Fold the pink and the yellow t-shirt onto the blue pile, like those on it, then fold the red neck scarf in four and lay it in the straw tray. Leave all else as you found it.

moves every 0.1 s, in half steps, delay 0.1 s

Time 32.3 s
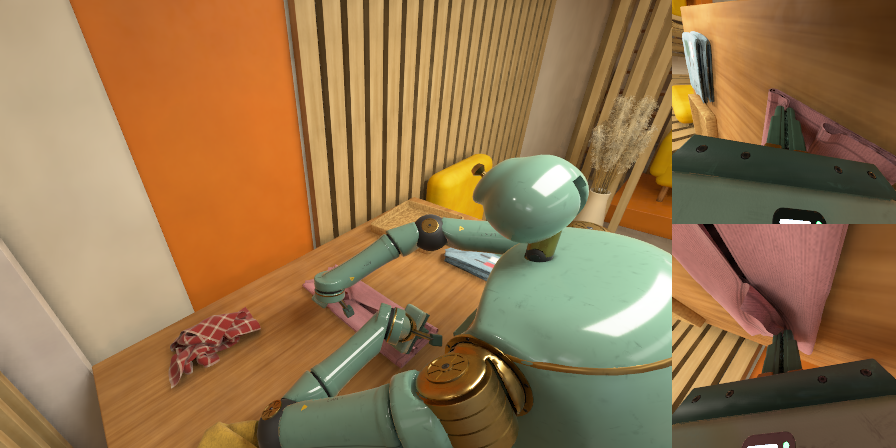C530 R483674446492573568442552437002e554608417 L554676398552572545445569453002e471644322

hold
R502508499500500500514 L502508499500500500514
R504508502500500500508 L504508502500500500509
R508508504500500500512 L506508505500500500512
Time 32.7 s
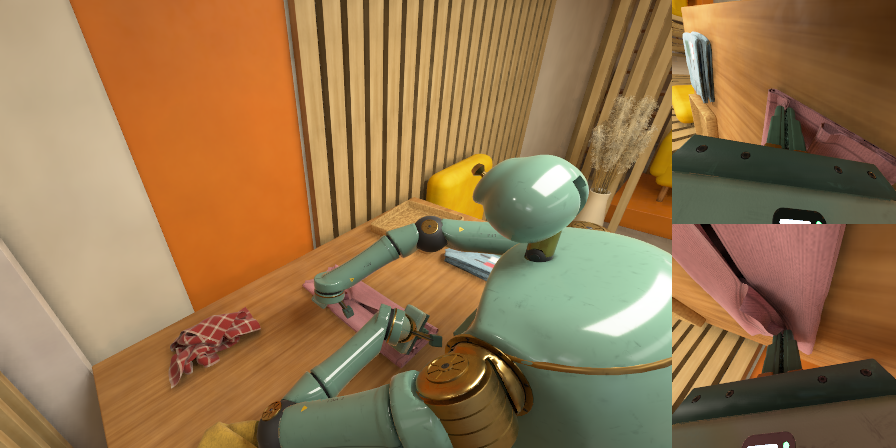C530 R483674446492573568442552438010e554609417 L554676398553572546445570453010e471645321

R508508504 L505506504
R504504502500500500511 L503502500500500500510
R501498494 L498496497
R501492484500500500504 L491492491500500500505
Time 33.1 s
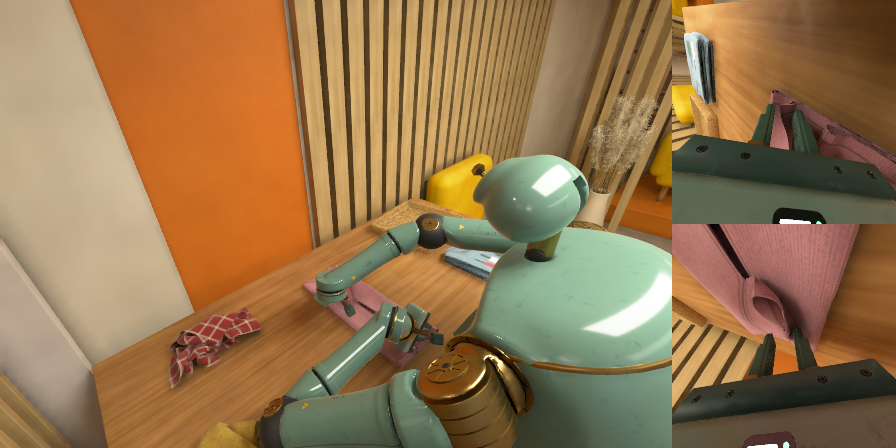C530 R485674446492573568442552438026e554607419 L554675398553572545445569453026e471644323

R502486472 L482486481
R503480463 L474478474
R501486474 L482488481
R501502492 L494502495
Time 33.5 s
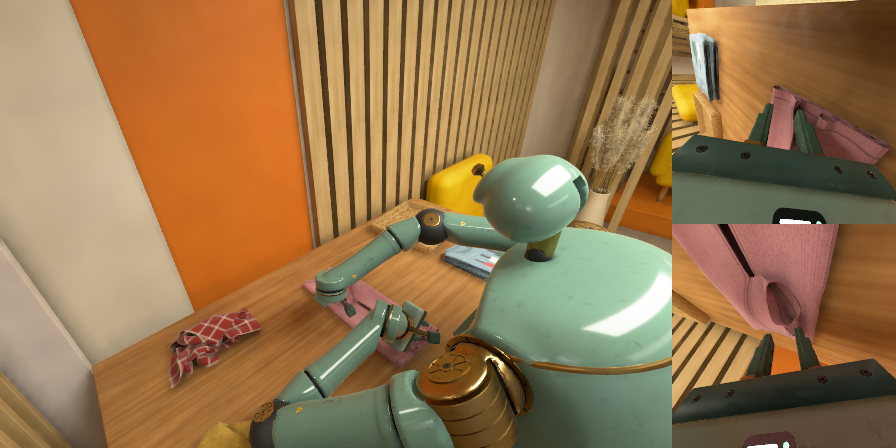C530 R485668440492573568442552437030e554602417 L550669394552572546446570453031e467640317

hold
hold
hold
hold
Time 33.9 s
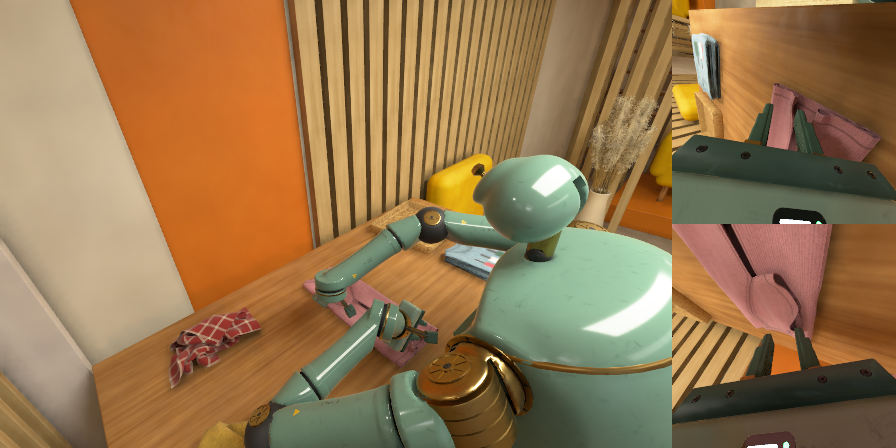C530 R485668440492573568442552438030e554602417 L550669394553572545446570453031e467639318

R519494509492508506500 L493502493494492499500
R537478518484518512500 L484494487487484499500
R544472520480522514500 L484492487484482499500
R543478519479522515500 L484494487483482497500
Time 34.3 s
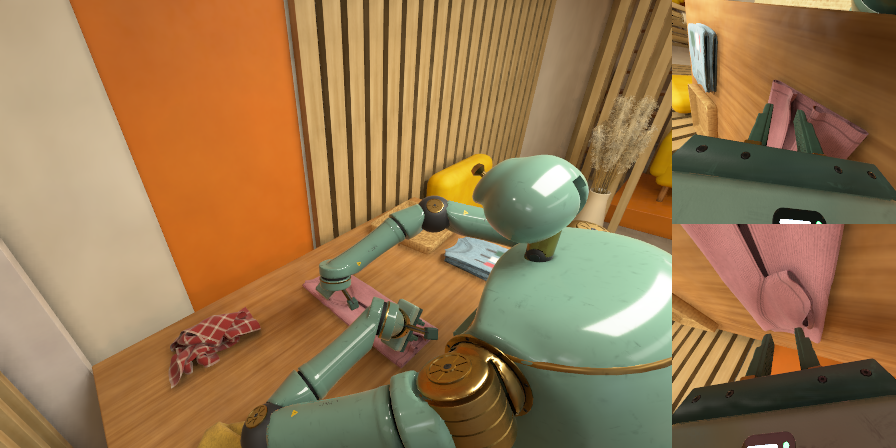C530 R490664442494578563434544439030e557598423 L547667393550574545450567445031e467638317

R543482516479522515500 L484496487483482497500
R545484515480522514504 L484498487483482500500
R546486509480522514500 L484500487483482500500
R545488505479522515497e548492554 L484500487484480499500
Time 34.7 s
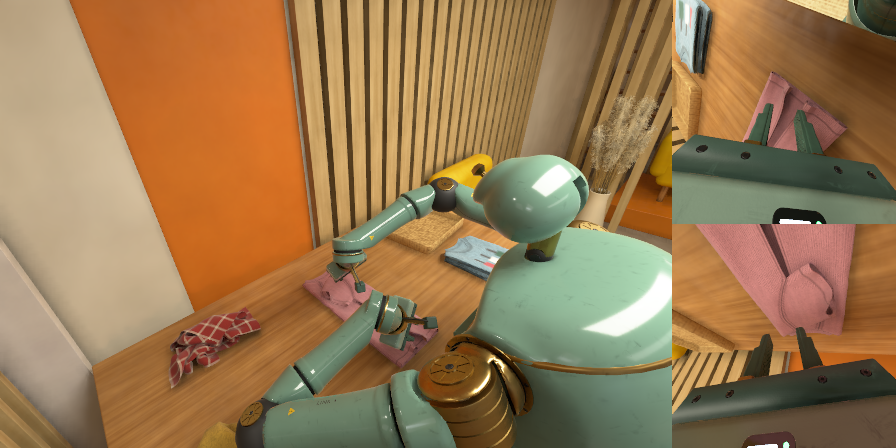C530 R501658445493587550419524446034e568590439 L543664390544580541461558428031e465634316

R546490502480522514500e549498551 L485500489484482499500
R546494499480522514500 L486500488484482499500
R545498498480520514500 L487502489484482499500
R545498498480522514500 L487504489484482499500
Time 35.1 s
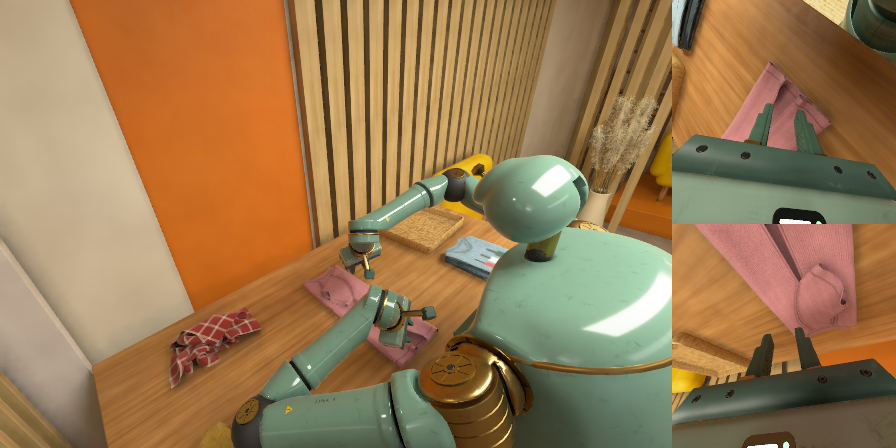C530 R509655445490592539411509456031e576590447 L540662388540583538472551418031e464632316

R543500494480522514500 L490506490484482499500
R539504489480522514504 L490506490483482500504
R537506486478520513500 L491506491483482500500
R534506483478520513500 L491508491484482499500
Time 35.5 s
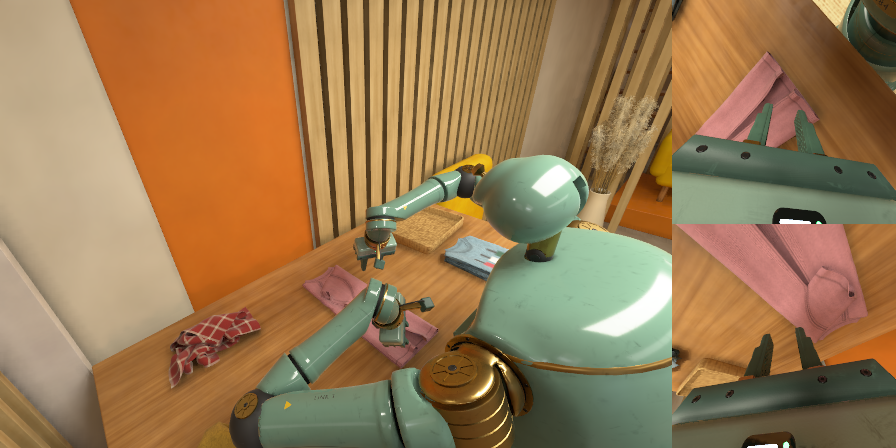C530 R518653443485595526405493471035e587591456 L537661386536588533485540410035e463630318

R532506480480522514497 L493508490484482499497
R527506476482522513500 L494508492484482499500
R529510472481524508500 L494510495486478498500
R530514469481528504500 L494512495487474499500
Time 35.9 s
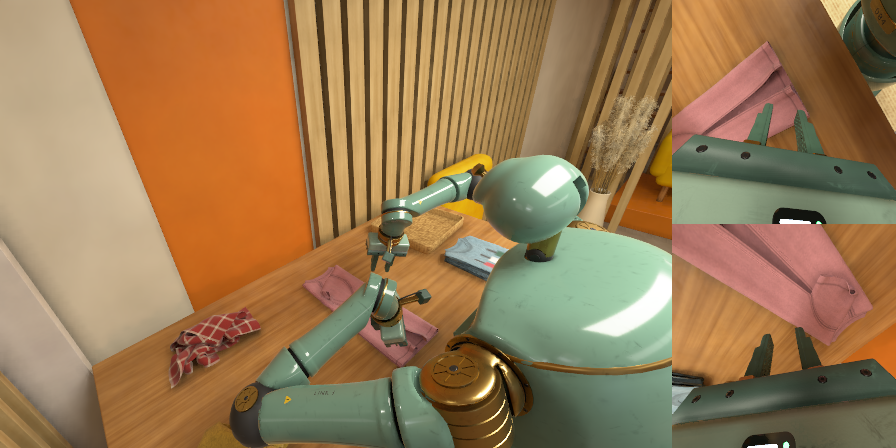C530 R526653437479597513402480492032e598597462 L535661385532591527501528404032e463628320

R530518466481530501500 L495514493489472498500
R533522464480530499500 L497514492489474498500
R534526459480530499500 L497516492489474498500
R535528456481530501500 L500518493489474498500
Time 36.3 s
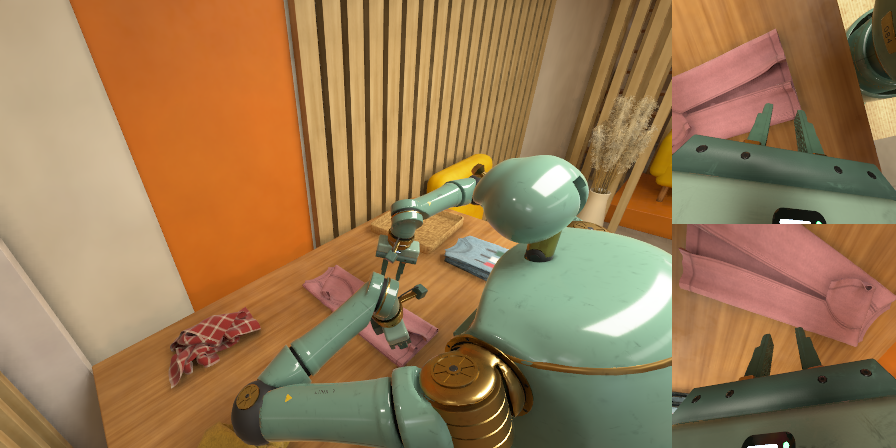C530 R533656430480598505403480515032e600601464 L534662384529592525520520404032e464629321

R538532456481530501500e519548506 L500520493489474498500
R542538456481530501500 L498522494487472499500
R545542456481530501500 L498524494487472499500
R545544453480530499500 L499526491489472498500e507518503
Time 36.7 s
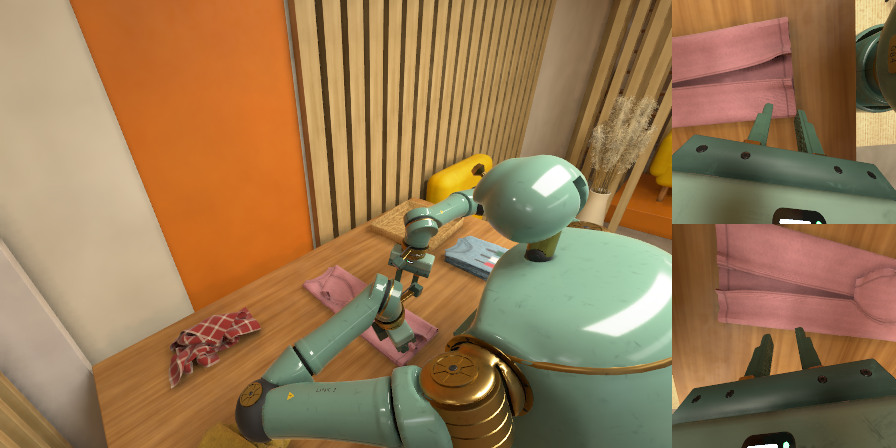C530 R541661419479598496410482540032e605611465 L533665383525594522540511409032e464630323

R546546450480530499500 L500528493489474498500e508520501
R545546449483530500500 L501528494489474498500
R546548448481530501500 L504528495490474500500
R543548450481528501500 L504526495490476500500
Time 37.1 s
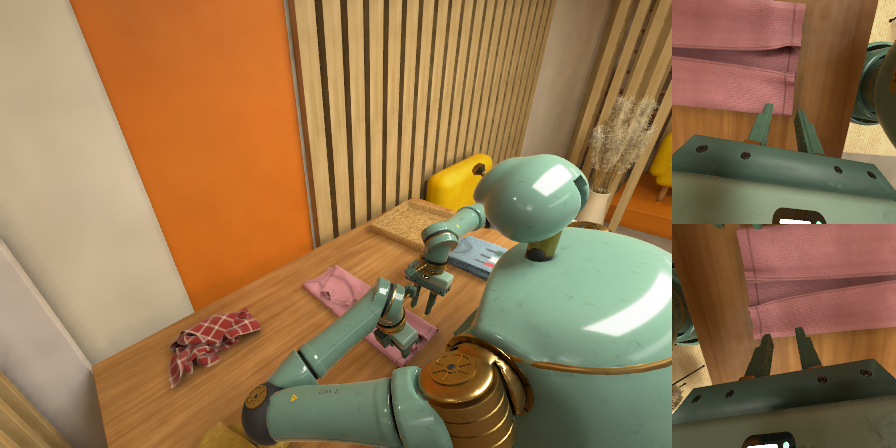C530 R551669408477596487422490562032e611623465 L533669382523596519558502419032e466634323

R528532470488518501500 L503520498494484499500
R510516490
hold
hold
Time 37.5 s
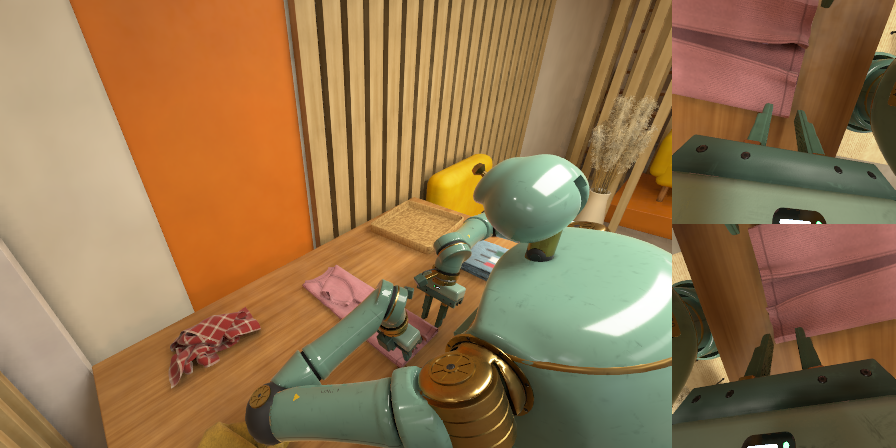C530 R556674402474595483430494571032e616630464 L533671382521596518566499425032e467635324

R502524499 L498526504
R502540496 L496540508
R502540496 L495540506
R503534498 L495534503
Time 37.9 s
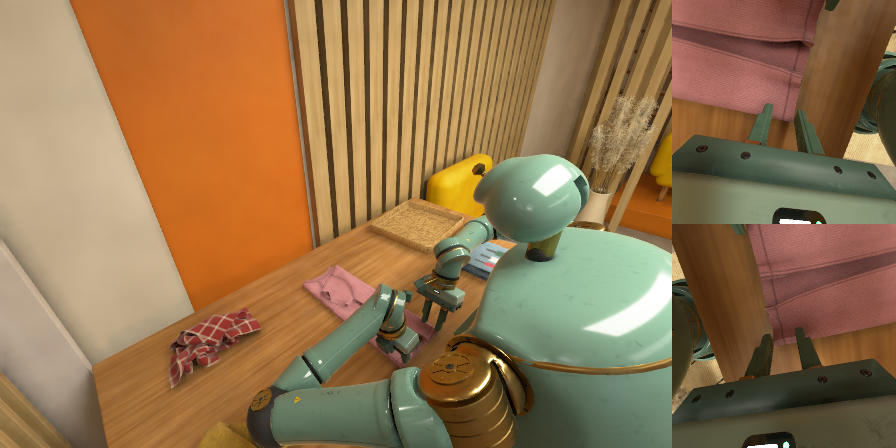C530 R556679402475595483430494571032e617633463 L532676383521596518565499424032e467638323

R503528498 L497528500
R500524497 L499524498500500500500
R502520499 L499520498
R502516499 L499518498
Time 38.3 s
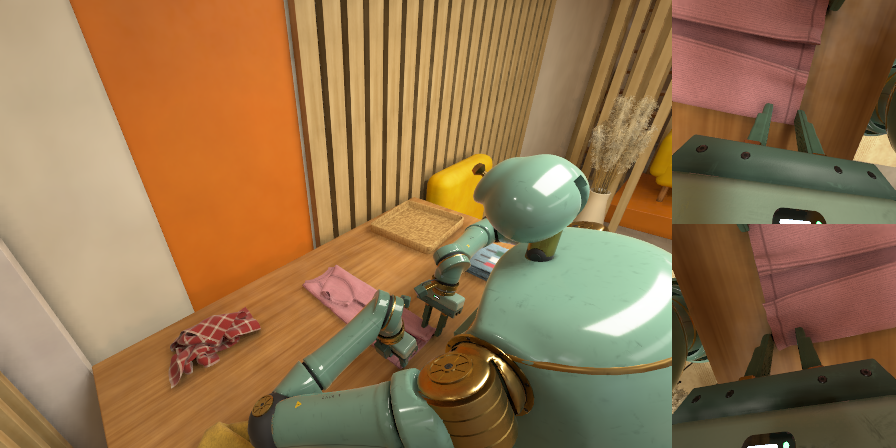C530 R557682401474595483430494571032e618635463 L531679383521596518565499424032e468639321

R500514500
hold
hold
R498514501499500498496 L498516501498500501495
R498514504499500498491 L497516502498500501490
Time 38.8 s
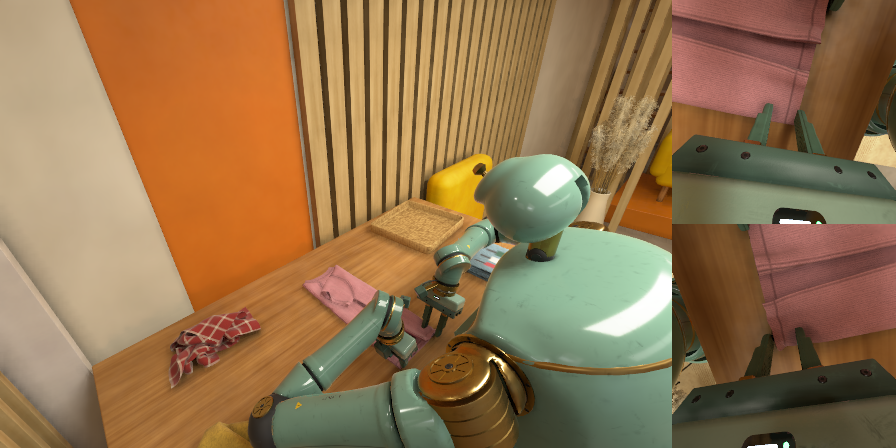C530 R557682401474595483430494571032e618635463 L531679383521596518565499424032e468639321

R498514504 L495516503
R498514504500500500494 L496516505500500500496
R496514505 L496514505
R496514505500500497496 L495514503500500500495
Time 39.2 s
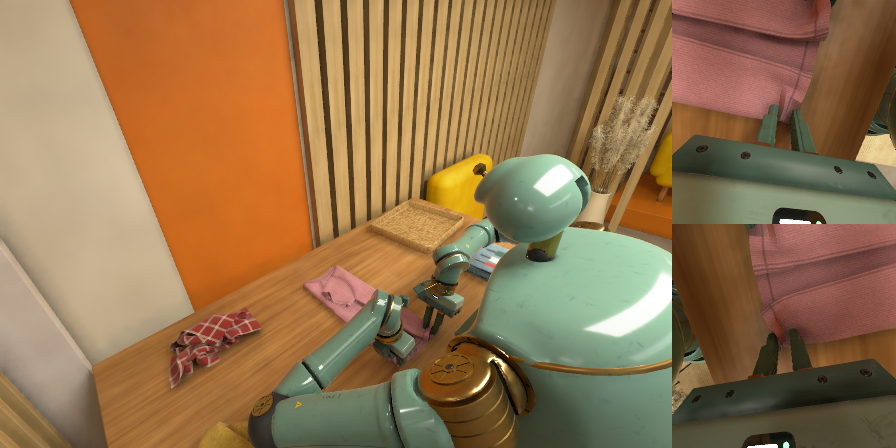C530 R556682402474595483429494571017e618635463 L531680384521596517565499424018e468639322

R496514508 L495514506
R496514505500500500496 L496514505500500500496
R496514505 L498514504
L497514502
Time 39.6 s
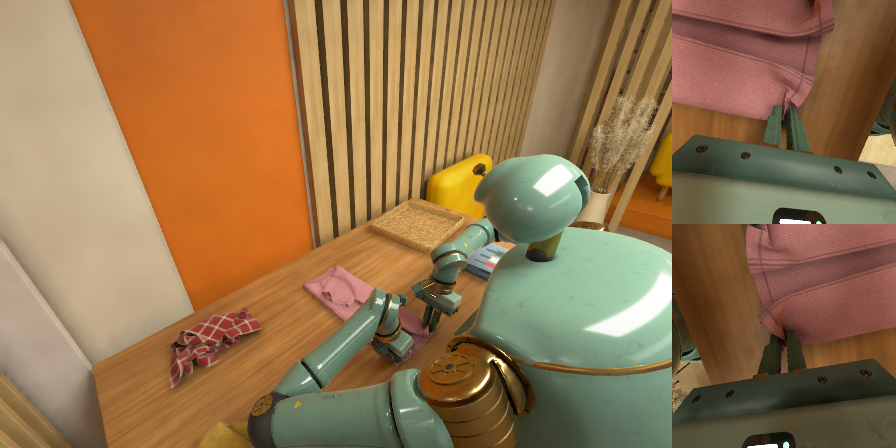C530 R555682403475595483429494570009e618634463 L530680384521596517565499424009e468638322

R500514503499500498497 L497514502500500500497
R497514502 L497514502
L498514501500500500504
hold
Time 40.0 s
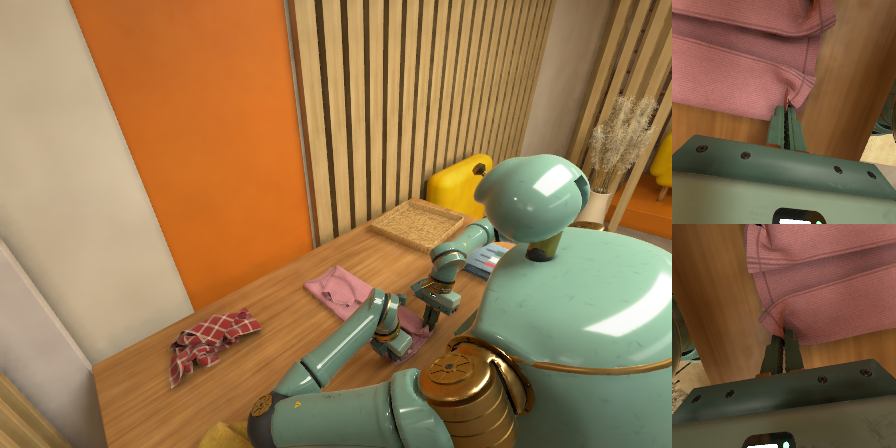C530 R555682404475595482429494570005e618634463 L529680385521596517565499424003e468638322

L500514500500498500495
R500514500500500500490
L500514500
R500514500
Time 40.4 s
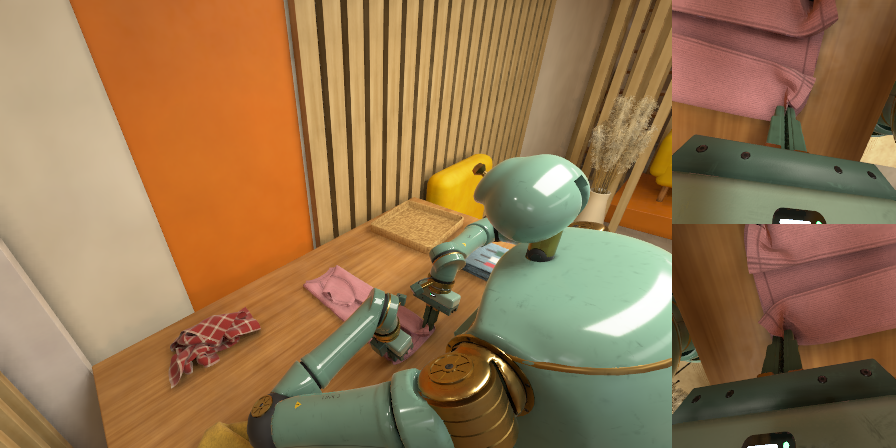C530 R555682404475595483429494570003e618634463 L529680385521596518566499425002e468638321

hold
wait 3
R498496501 L500496500
R497476502 L500476503
R497464500 L500462503
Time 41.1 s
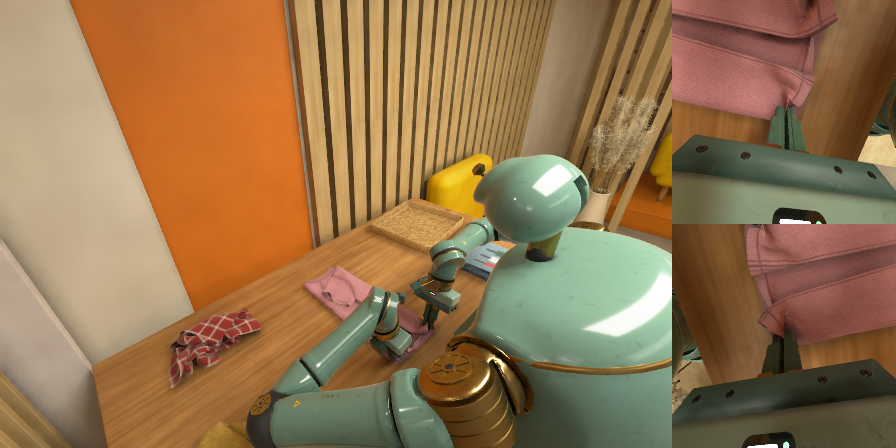C530 R555680404475595483429494570003e618633463 L529677385521596518566499425002e467638322

R500460500 L502460499
R501460502 L500458500
R500458503 L498454501
R498456501499500498500 L500454500497502500500
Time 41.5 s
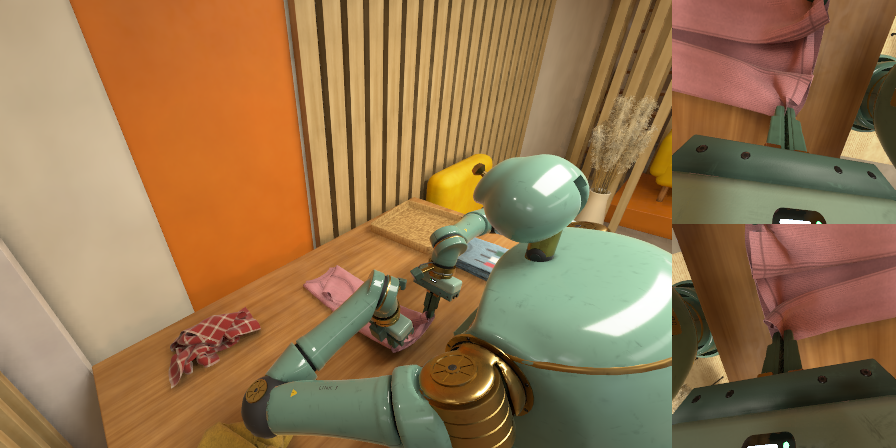C530 R554669405475595483429494570003e616627465 L529666385521596518566499425002e466632325

R500452500498500497500e485476503 L500454500496502498500
R502450499497500495500 L500454500498500497500
R503450498496500498500 L502452499498498497500e498476518
R502450499496500498500 L502450499495500496500e501474522
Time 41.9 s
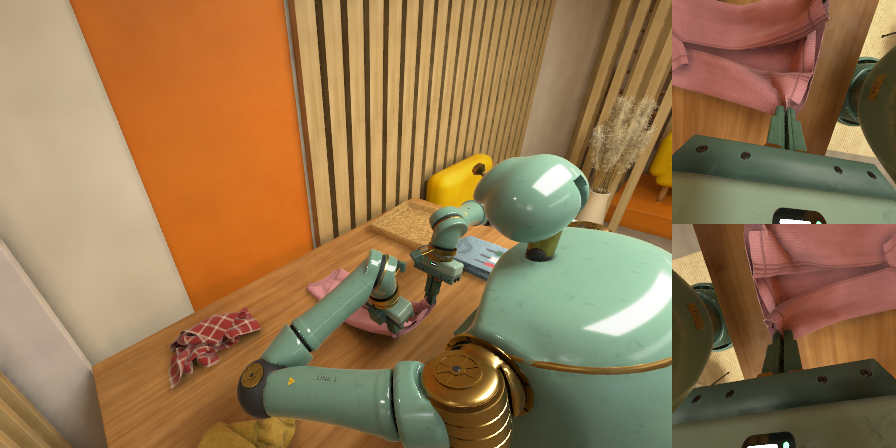C530 R554656405477595481429497571003e612621466 L529653386523596516565497424002e464625329

R502448499497500495500 L503448500495500496500
R500446500497500495500 L503446500496500498500
R499446498496500498500 L502446499496500498500
R499444498496500498500 L501444502497500495500
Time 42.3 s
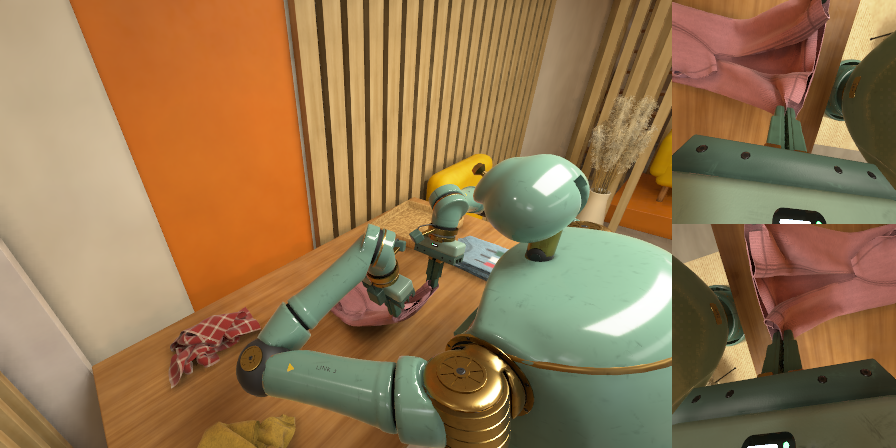C530 R555641405479595479429500571003e610613466 L529639386525596513565493425002e464618334

R500446500498500497500 L501446502
R500470497 L500470500497500500500
R500498497499500498500 L500496500
hold
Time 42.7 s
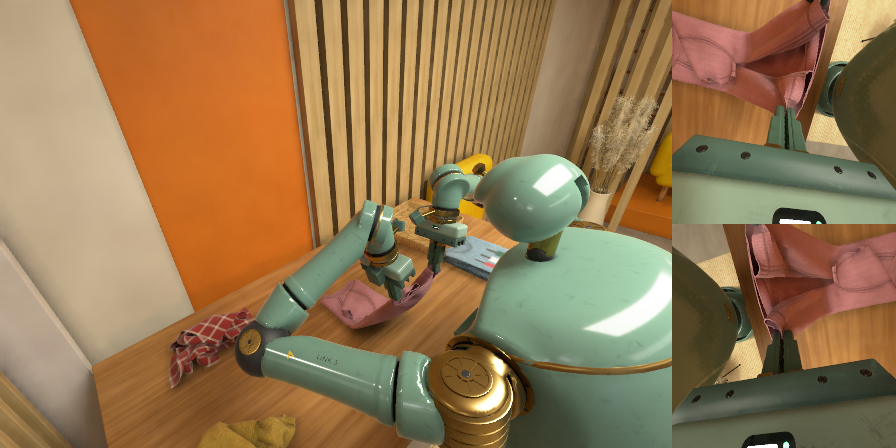C530 R555631404481595477429503571003e607605466 L529628386527596511565490425002e465609337

R500510500
hold
hold
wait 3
R484512516496500498500 L484512516498500497500
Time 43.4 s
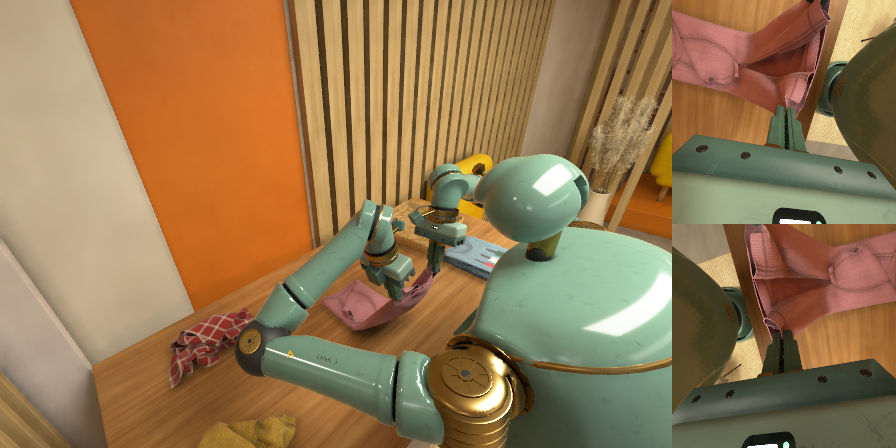C530 R554631404481595477429503571003e607605466 L529629386527596511565490425002e465609337

R468514535494500495500 L467516533494500495500
R460518541493500493500 L460522541493500493500
R461520538493500493500 L460522541493500493500
R462524537494500495500 L462522537494500495500e501506504
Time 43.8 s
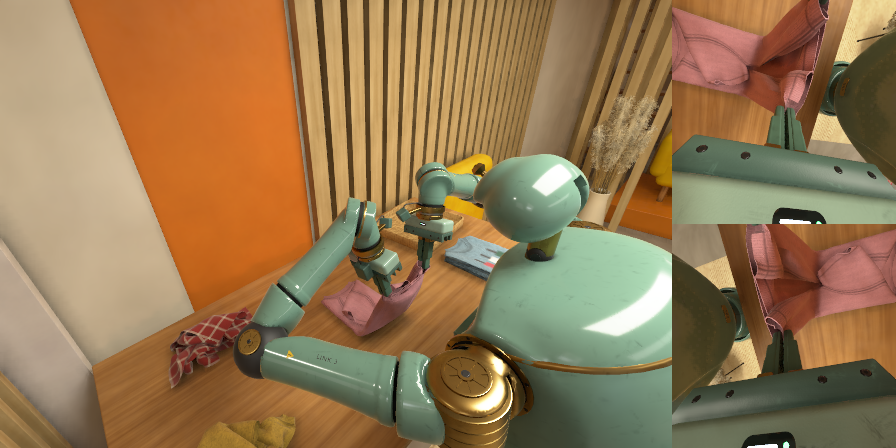C530 R548632411485595472430510570003e606606466 L522631393531595506564483425002e464609336

R463526538494500495500 L463524538494500495500
R463526538494500495500 L463526538494498495500
R465526537494500495500 L465528537494498495500
R468530538494500495500 L467530536494500495500
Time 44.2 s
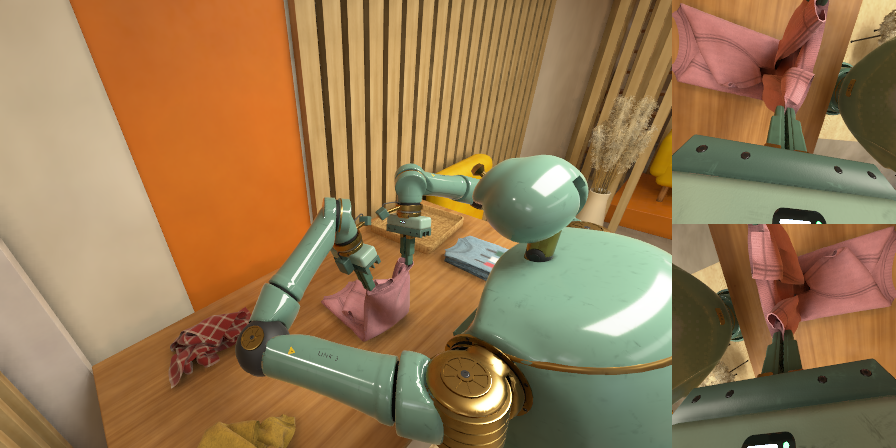C530 R540635419489594467430516570003e604606465 L514634400535594501564477426002e465610338

R469534539495500496500 L468534538497500495500
R469538539496500498500 L466538539498500497500
R467542540495500496500 L465542537495500496500
R465544540497502495500 L467544536495500496500
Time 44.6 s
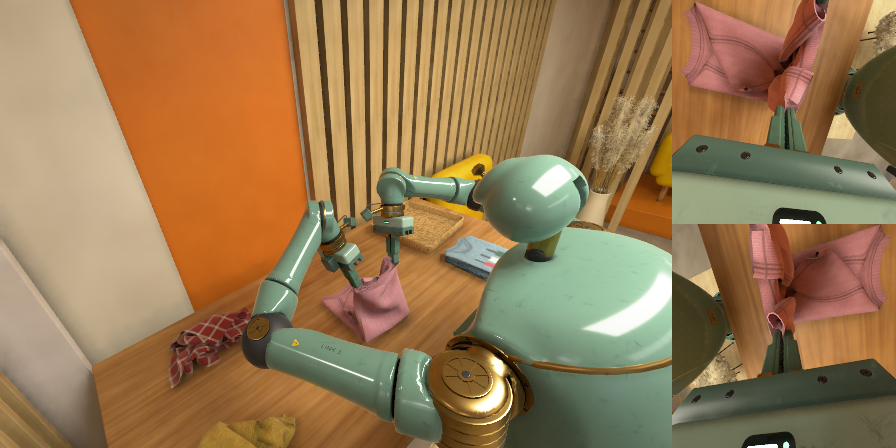C530 R532642429493592462431523568003e600607464 L506640410540592497562470428002e467610343

R465546537498502497500 L467546536496500498500
R468548535496500498500 L470546534498500497500
R472550532495500496500 L472548532498498497500
R474548529 L472550530496498498500
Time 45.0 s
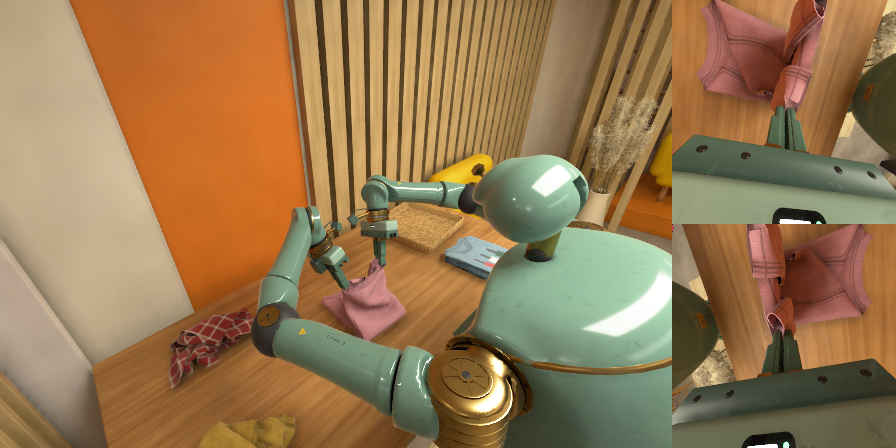C530 R525649436496591459432527568003e595608462 L499647417543590494561466428002e469610347

R473546524 L474550529
R476548522500500500500 L476548529
R478550521 L479548525500500500500
R478550521500500500500 L479552522
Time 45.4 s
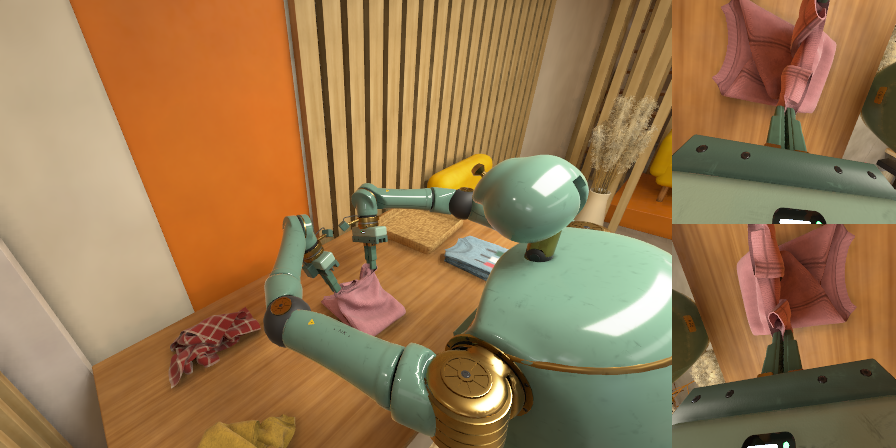C530 R519657442498591458432530567003e588610458 L493656423544589492561464430002e473612354

R481548518500500500500 L482550520
R490532510 L491534511
R500516503
R502508499
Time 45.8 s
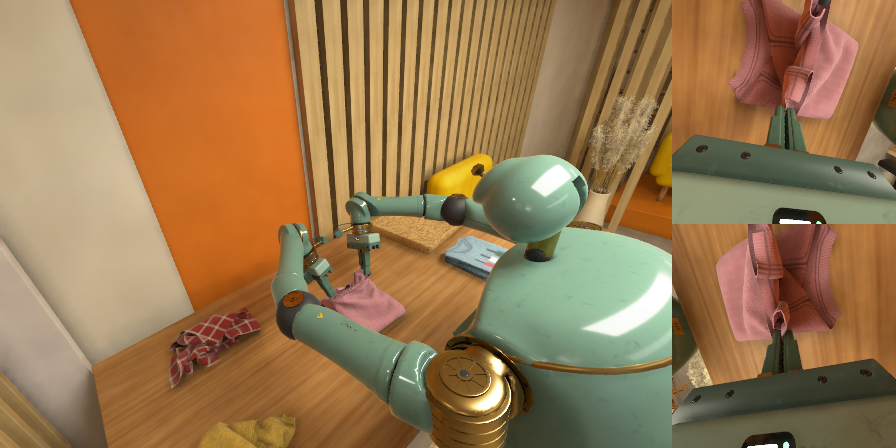C530 R515665446498590457432530567003e583613455 L489664428544589492561463430002e477614359

hold
hold
hold
hold
R496518505499500498500 L496518505499500498500
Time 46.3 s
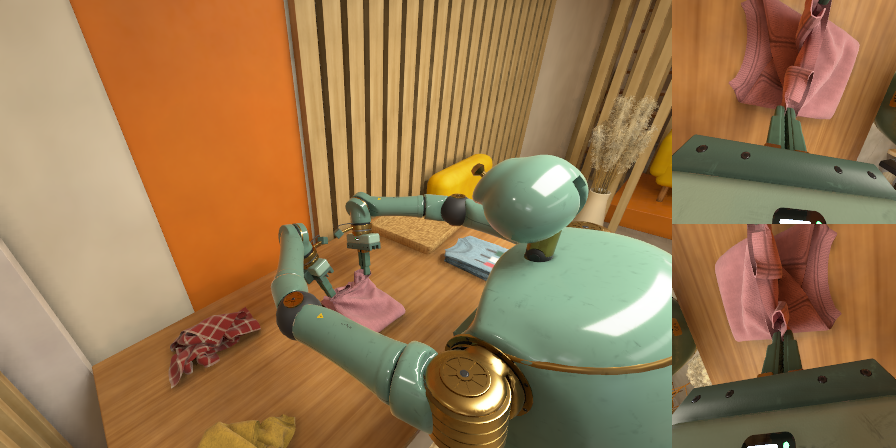C530 R515665446498590457432530567003e583613455 L489664428544589492561464430002e477614358

R492530513 L491526511
R489534515 L489530513
R488532514500500500500 L489532513
R488532511 L490532514500500500500
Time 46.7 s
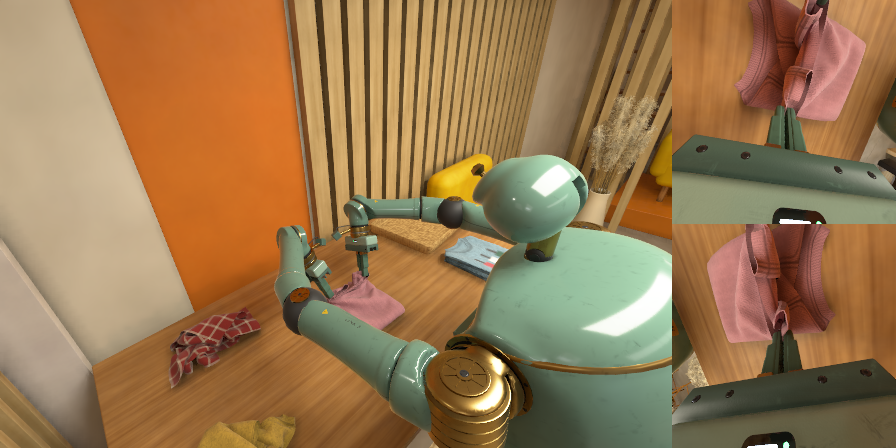C530 R513670449499590456433531567003e577614450 L487668430545589491561463430002e482615363

R488530511499500498500 L490530514497500500500
R493522507 L494522509
hold
hold
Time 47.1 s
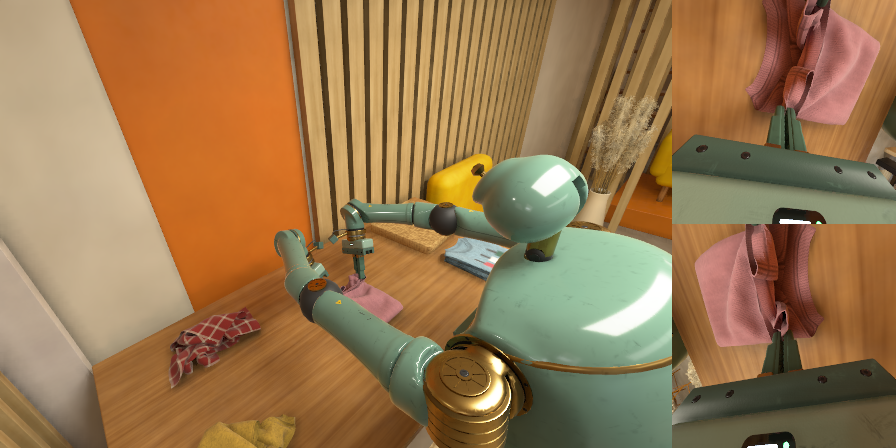C530 R511673450499590455433533566003e572615446 L485672432546588490560461430002e488615369

hold
hold
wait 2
R500506497
hold
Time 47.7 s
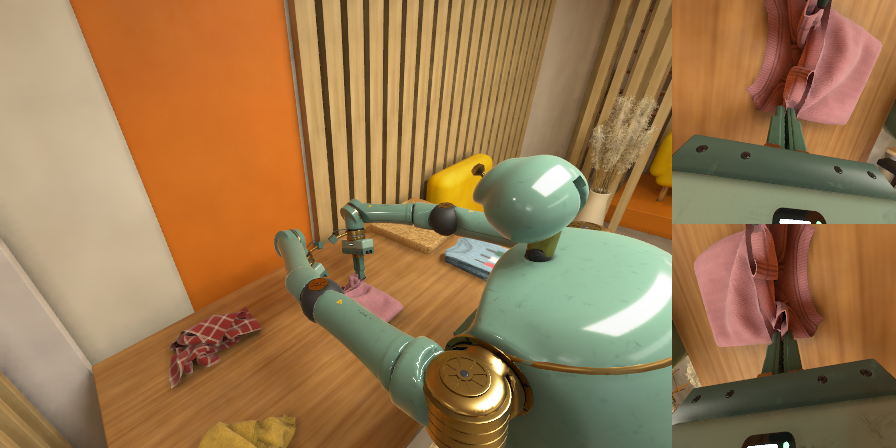C530 R511673450499590456433532567003e572615446 L485672432545589490561462430002e488615369

R502508499
hold
hold
R502508499500500500514 L499508498502500499514
